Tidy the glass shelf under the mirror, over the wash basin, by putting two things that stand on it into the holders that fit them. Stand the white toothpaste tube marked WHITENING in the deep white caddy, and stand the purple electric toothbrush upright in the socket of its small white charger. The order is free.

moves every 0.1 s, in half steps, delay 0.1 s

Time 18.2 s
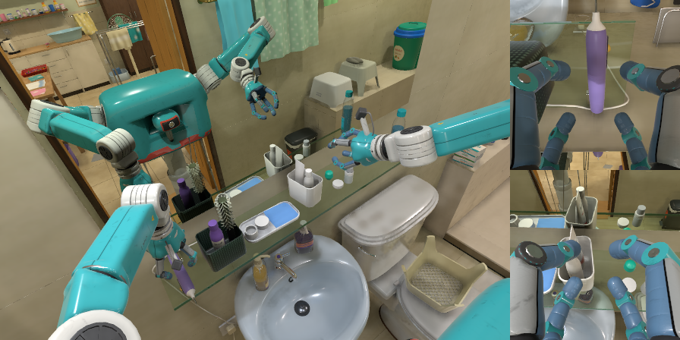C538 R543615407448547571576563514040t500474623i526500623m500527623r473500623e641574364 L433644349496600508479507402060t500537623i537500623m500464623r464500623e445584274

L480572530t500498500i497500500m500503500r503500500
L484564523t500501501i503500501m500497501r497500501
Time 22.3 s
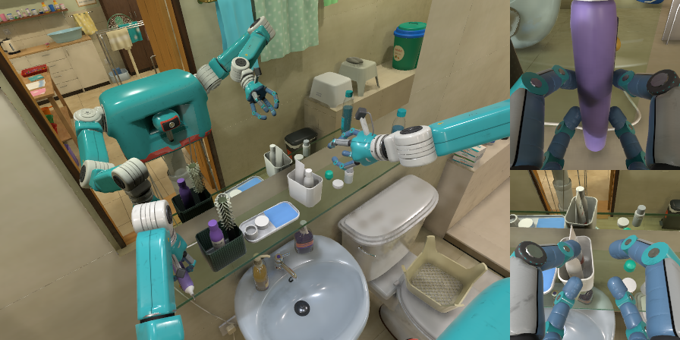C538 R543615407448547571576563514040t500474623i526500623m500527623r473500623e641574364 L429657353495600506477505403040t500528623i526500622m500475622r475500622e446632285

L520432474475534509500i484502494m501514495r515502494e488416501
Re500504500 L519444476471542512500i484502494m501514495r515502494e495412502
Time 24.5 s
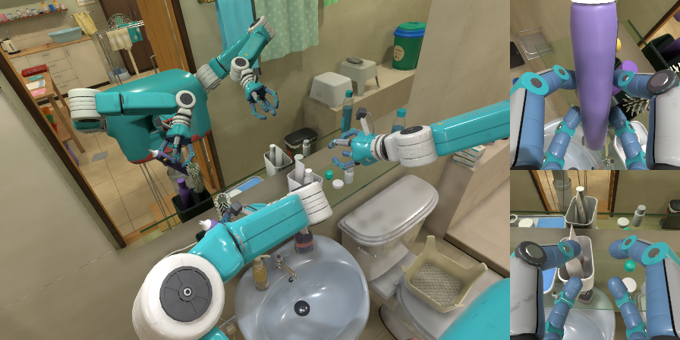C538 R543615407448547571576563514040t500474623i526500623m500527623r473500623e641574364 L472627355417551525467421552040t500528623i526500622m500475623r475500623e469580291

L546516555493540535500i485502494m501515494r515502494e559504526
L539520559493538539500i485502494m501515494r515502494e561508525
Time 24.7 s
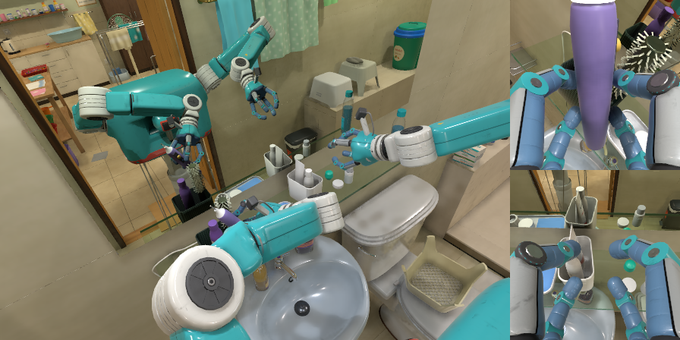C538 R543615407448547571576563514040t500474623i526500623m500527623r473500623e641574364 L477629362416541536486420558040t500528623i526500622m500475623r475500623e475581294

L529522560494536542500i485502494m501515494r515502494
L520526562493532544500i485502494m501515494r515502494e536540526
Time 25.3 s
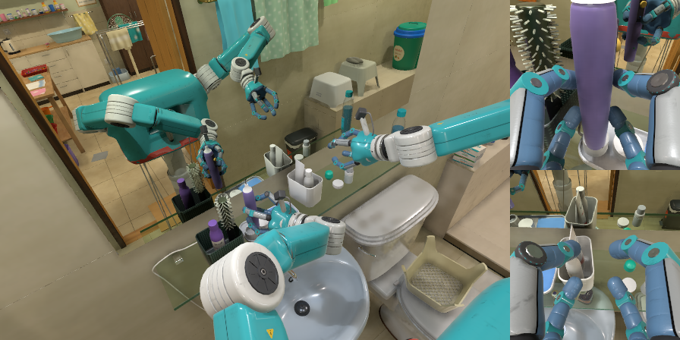C538 R543615407448547571576563514040t500474623i526500623m500527623r473500623e641574364 L479638381419510558535429562040t500528622i526500622m500475623r475500623e483596302

L483516520501502503500i485502494m501515494r515502494e499524506
L492504507i485502494m501515494r515502494
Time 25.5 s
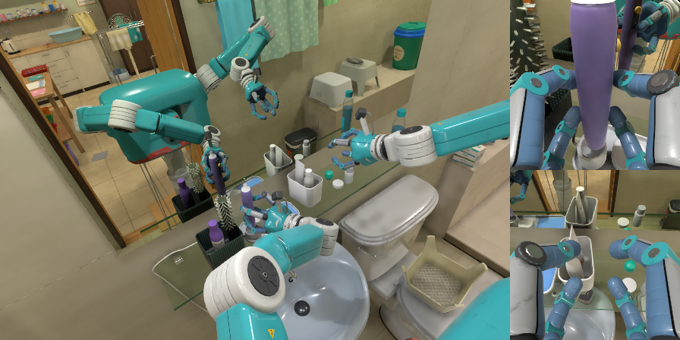C538 R543615407448547571576563514040t500474623i526500623m500527623r473500623e641574364 L477641384419509558537430561040t500528622i526500622m500475623r475500623e484598302

Li485502494m501515494r515502494
Li485502494m501515494r515502494
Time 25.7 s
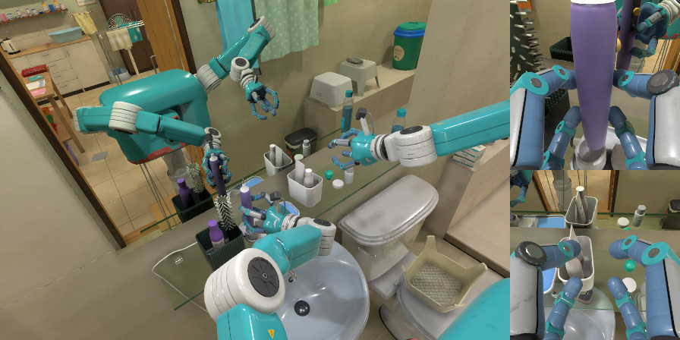C538 R543615407448547571576563514040t500474623i526500623m500527623r473500623e641574364 L477641384419509559537430561040t500528622i526500622m500475623r475500623e483599302

Li485502494m501515494r515502494
L500498496499500497500t500489497i485502494m501515494r515502494
L498500490497500494500i485502494m501515494r515502494
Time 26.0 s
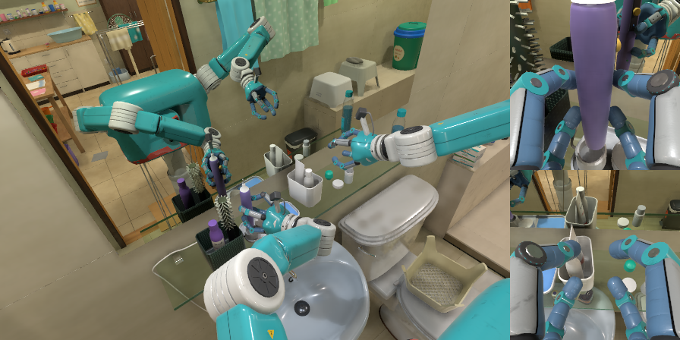C538 R543615407448547571576563514040t500474623i526500623m500527623r473500623e641574364 L477641384420509559536430561040t500528623i526500622m500475623r475500623e483599302

L499504488495500493500i485503494m501515494r515503494
L499510493t500489496i485503494m501515494r515503494
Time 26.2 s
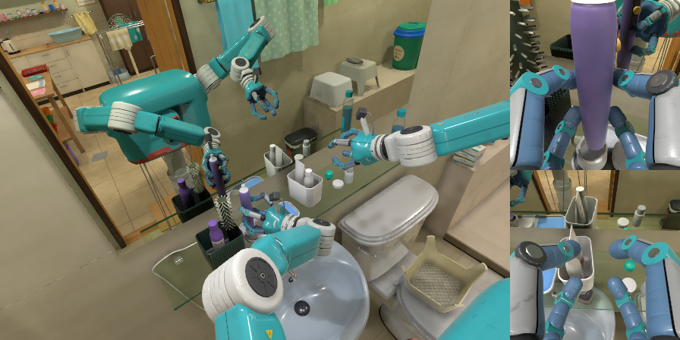C538 R543615407448547571576563514040t500474623i526500623m500527623r473500623e641574364 L477642383420513558534430562040t500528623i526500622m500475623r475500623e482598302

L502514496i485503494m501515494r515503494
L503514499i485503494m501515494r515503494
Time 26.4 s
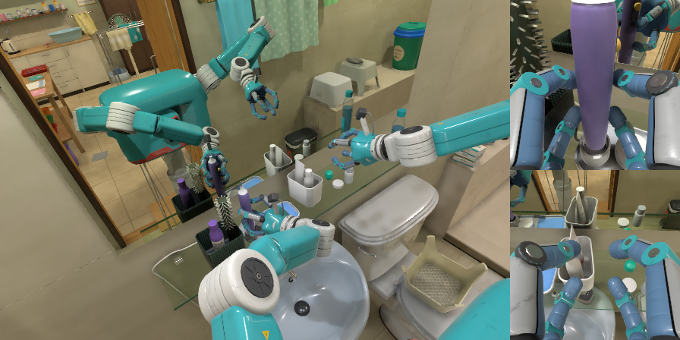C538 R543615407448547571576563514040t500474623i526500623m500527623r473500623e641574364 L476644383420514558534430563040t500528623i526500622m500475623r475500623e482599302

L501512498i485503494m501515494r515503494
L499512497i485503494m501515494r515503494
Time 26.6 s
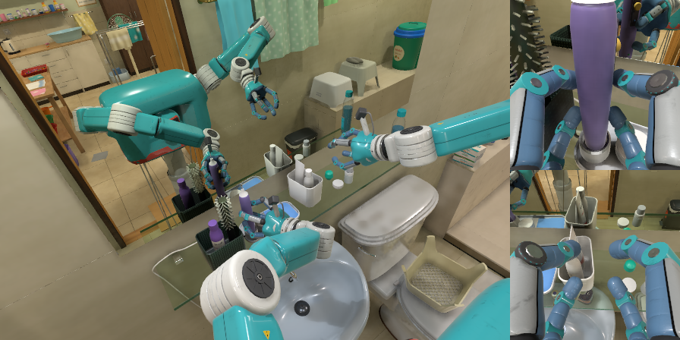C538 R543615407448547571576563514040t500474623i526500623m500527623r473500623e641574364 L477646383420514558534430563040t500528623i526500622m500475623r475500623e482600303

L501508498i485503494m501515494r515503494
L501502498i485503494m501515494r515503494
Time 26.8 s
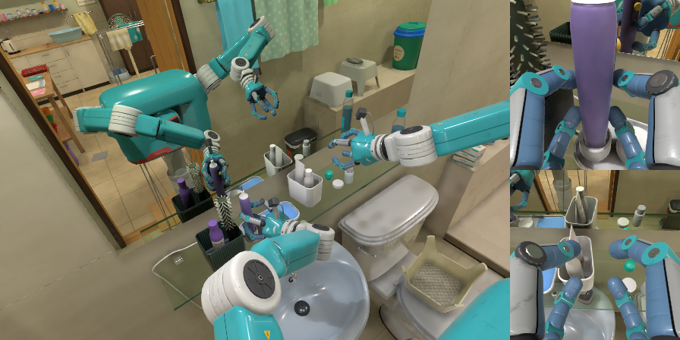C538 R543615407448547571576563514040t500474623i526500623m500527623r473500623e641574364 L476647383420514558534430563040t500528623i526500622m500475623r475500623e482601303

Li485503494m501514494r515503494
L501500498i485503494m501514494r515503494
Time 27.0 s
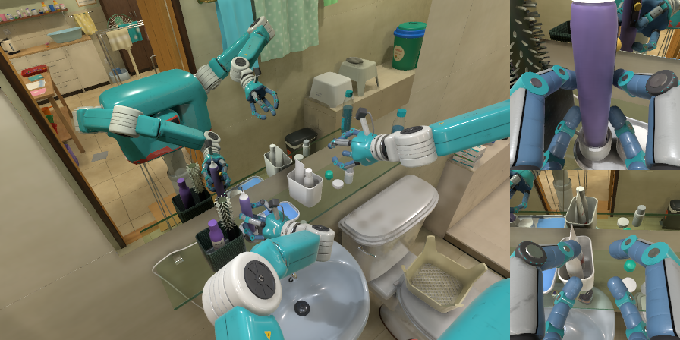C538 R543615407448547571576563514040t500474623i526500623m500527623r473500623e641574364 L477647383420514558534430563040t500528623i526500622m500475623r475500623e482601303

Li485503494m501514494r515503494
Lt500494498i492501497m501507497r508501497
Lt500499500i499500500m500500501r501500500
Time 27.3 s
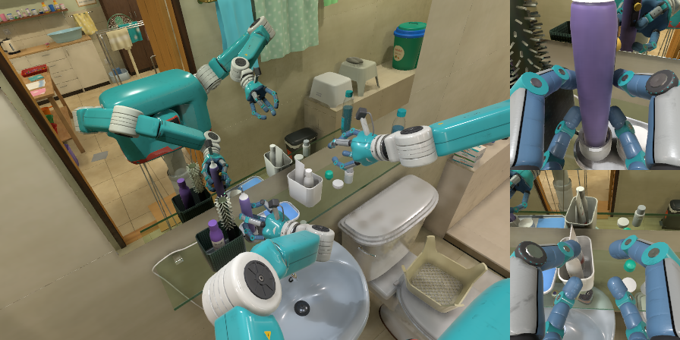C538 R543615407448547571576563514040t500474623i526500623m500527623r473500623e641574364 L477647383420513558534430563041t500529623i527500623m500474623r474500623e482601303

Lt500501500i501500500m500499500r499500500
Lt500503500i502500500m500498500r497500500
Lt500503500i503500500m500497500r496500500
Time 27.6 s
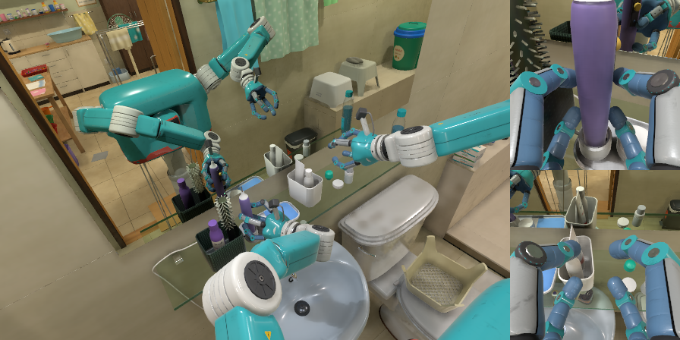C538 R543615407448547571576563514040t500474623i526500623m500527623r473500623e641574364 L477647383420514558534430563044t500531623i528500623m500473623r473500623e482601303

Lt500505500i505500500m500493500r493500500
Li505500500m500493500r493500500
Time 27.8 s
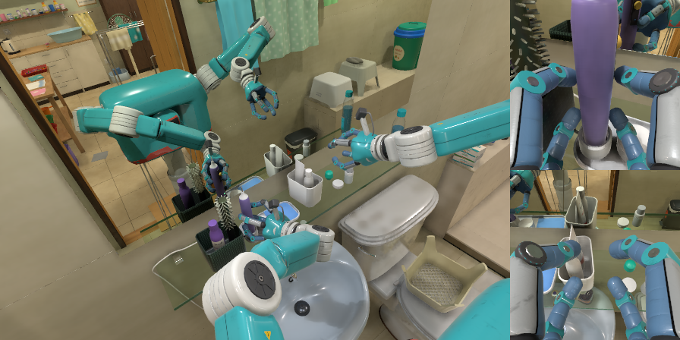C538 R543615407448547571576563514040t500474623i526500623m500527623r473500623e641574364 L477648383420514558534430563049t500533623i530500623m500470623r470500623e482602303

Lt500501500m500495500r496500500
Lm500498500
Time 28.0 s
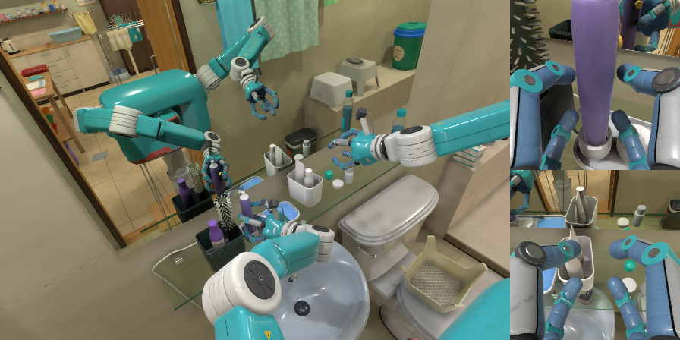C538 R543615407448547571576563514040t500474623i526500623m500527623r473500623e641574364 L477648383420514558534430563055t500535623i533500623m500466623r466500623e482602303

hold
L513496489
L534494475
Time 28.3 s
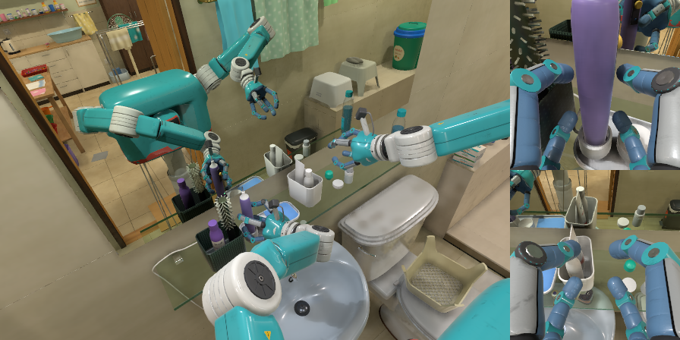C538 R543615407448547571576563514040t500474623i526500623m500527623r473500623e641574364 L477648383420514558534430563055t500534623i534500623m500466623r466500623e482601303

L550492461e508498502
L557490451e504502502
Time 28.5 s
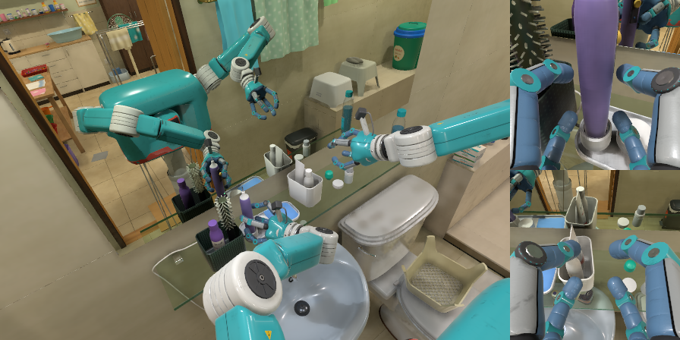C538 R543615407448547571576563514040t500474623i526500623m500527623r473500623e641574364 L481647380420514558534430563055t500534623i534500623m500466623r466500623e483601303

L554486440
L548480426
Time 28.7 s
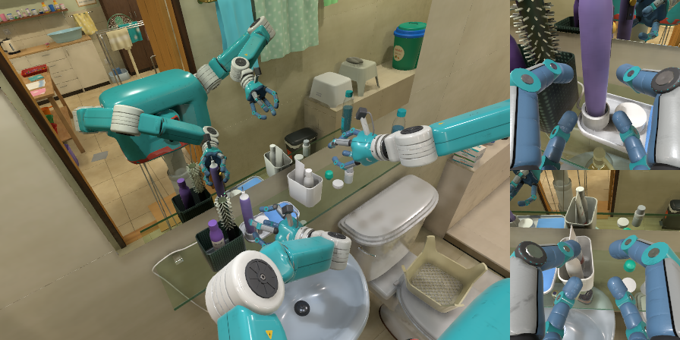C538 R543615407448547571576563514040t500474623i526500623m500527623r473500623e641574364 L487647374420514558534430563055t500534623i534500623m500466623r466500623e483600303

L539476421
L529478432
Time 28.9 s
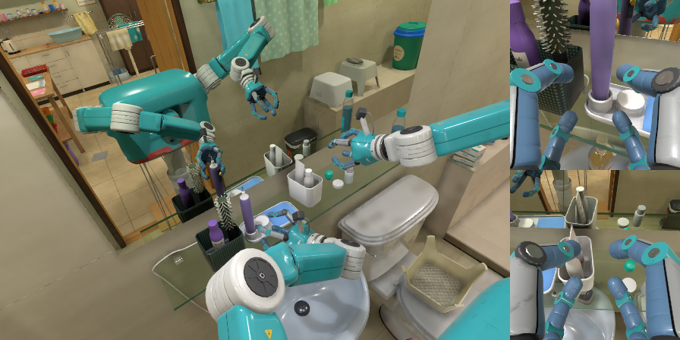C538 R543615407448547571576563514040t500474623i526500623m500527623r473500623e641574364 L493644364420514559534430563055t500534623i534500623m500466623r466500623e483597302

L520484454
L507490481
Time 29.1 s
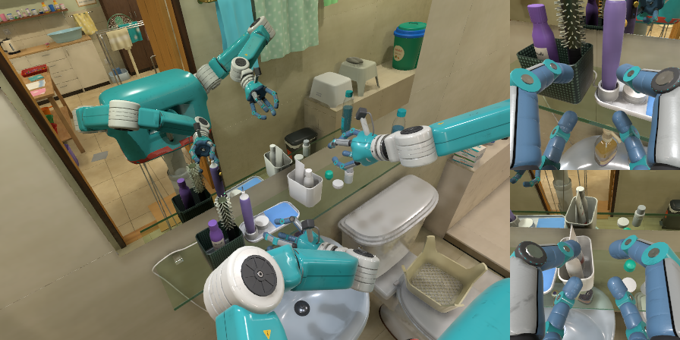C538 R543615407448547571576563514040t500474623i526500623m500527623r473500623e641574364 L495643359420514559534430563055t500534623i534500623m500466623r466500623e483596302

hold
hold
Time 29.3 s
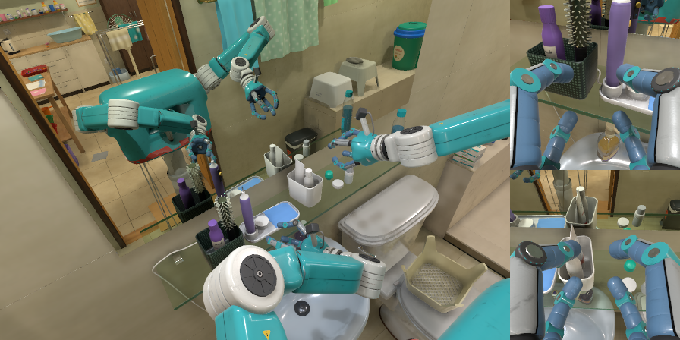C538 R543615407448547571576563514040t500474623i526500623m500527623r473500623e641574364 L496643358420514558534430563055t500534623i534500623m500466623r466500623e483595302

L501498498
hold
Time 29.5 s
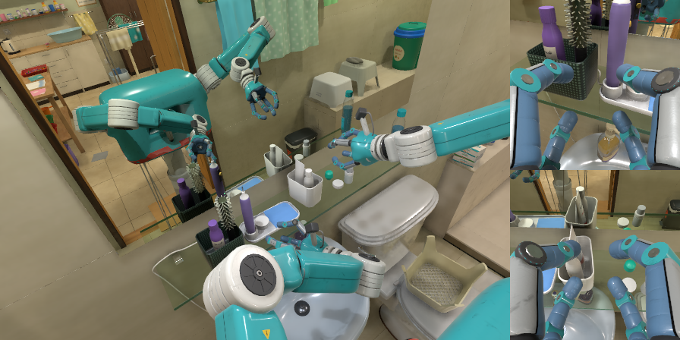C538 R543615407448547571576563514040t500474623i526500623m500527623r473500623e641574364 L496643358420514558534430563055t500534623i534500623m500466623r466500623e483595302

hold
L501498498
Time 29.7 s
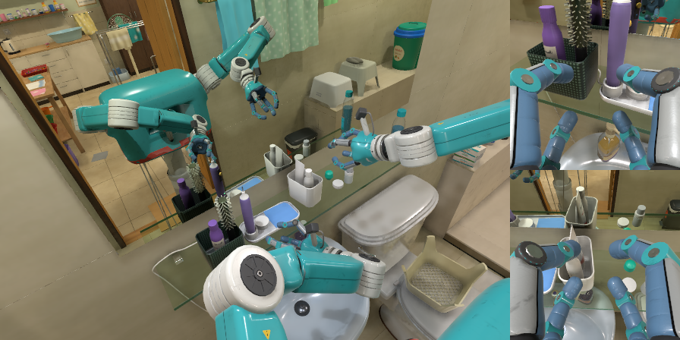C538 R543615407448547571576563514040t500474623i526500623m500527623r473500623e641574364 L496643358420514558534430563055t500534623i534500623m500466623r466500623e483596302

hold
hold
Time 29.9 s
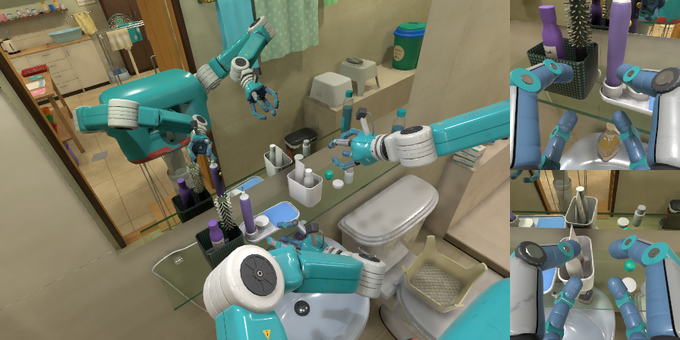C538 R543615407448547571576563514040t500474623i526500623m500527623r473500623e641574364 L496643358420514558534430563055t500534623i534500623m500466623r466500623e483596302

hold
hold
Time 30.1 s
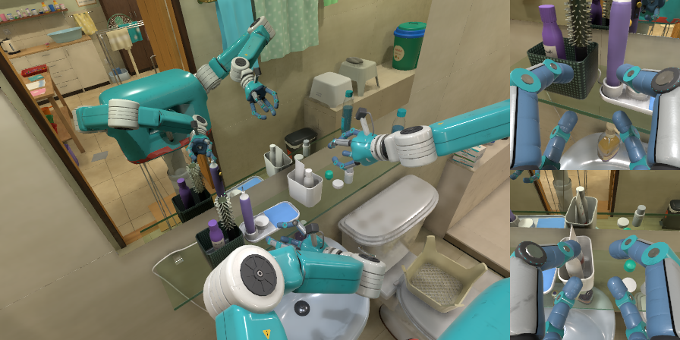C538 R543615407448547571576563514040t500474623i526500623m500527623r473500623e641574364 L496643358420514558534430563055t500534623i534500623m500466623r466500623e483596302

hold
hold
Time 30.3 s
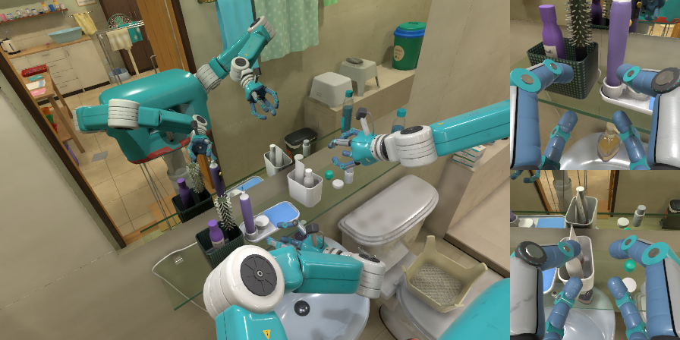C538 R543615407448547571576563514040t500474623i526500623m500527623r473500623e641574364 L496643358420514558534430563055t500534623i534500623m500466623r466500623e483596302

hold
hold
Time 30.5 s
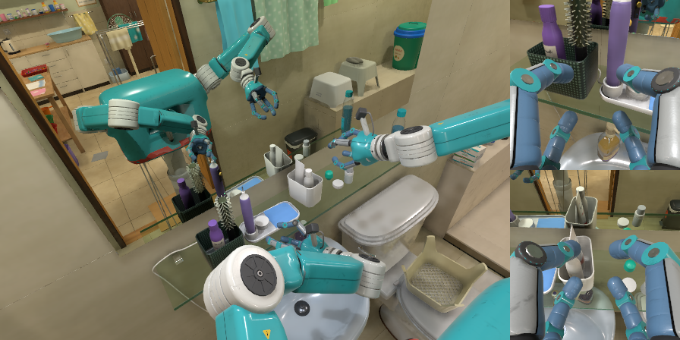C538 R543615407448547571576563514040t500474623i526500623m500527623r473500623e641574364 L496643358420514558534430563055t500534623i534500623m500466623r466500623e483596302

hold
hold
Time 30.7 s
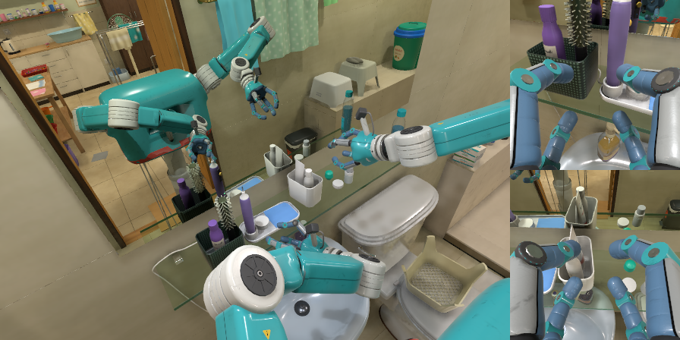C538 R543615407448547571576563514040t500474623i526500623m500527623r473500623e641574364 L496643358420514558534430563055t500534623i534500623m500466623r466500623e483596302

done
